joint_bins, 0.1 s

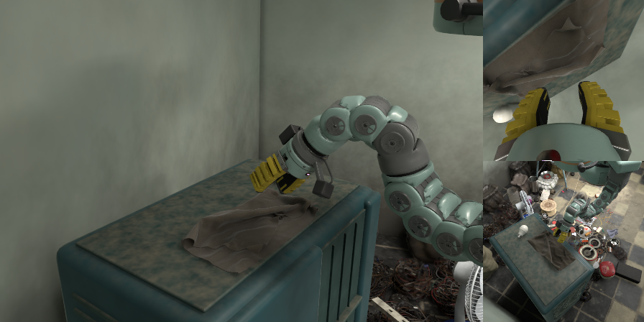R joints 63 15 8 28 21 -39 33, 468 -451 112, 34 -57 -75, 94 16 31, 45. Torso joints 605. Camera 867 180 427, -44 -83 -34, -88 47 0

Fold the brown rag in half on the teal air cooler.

129 128 127 128 134 128 167 127 128
